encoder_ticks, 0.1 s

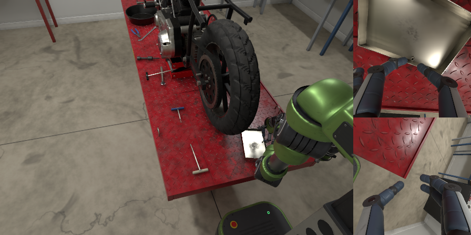R joints -1 -46 132 0 -87 53, 234 -289 844, 40 -50 -77, 48 -60 64, 33, tips 0 -26 145, 12 24 147, -12 24 146. L joints -47 7 83 -28 -61 -130, 439 -101 778, -2 -3 -100, 100 -8 -2, 60, tips 0 19 145, 12 -18 147, -12 -99 131. Torso joints 666. Base. Camera -179 681 1906, 62 -21 -76, -30 -95 2
2032,1530,3552,2047,1059,2646,33,0,-26,145,12,24,147,-12,24,146,1517,2129,2990,1732,1351,571,60,0,19,145,12,-18,147,-12,-99,131,666,0,0,2048

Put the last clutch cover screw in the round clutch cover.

2032,1530,3552,2047,1058,2646,33,0,-26,146,12,25,147,-12,25,146,1520,2133,2952,1725,1383,587,62,0,19,145,12,-18,147,-12,-104,128,666,0,0,2048
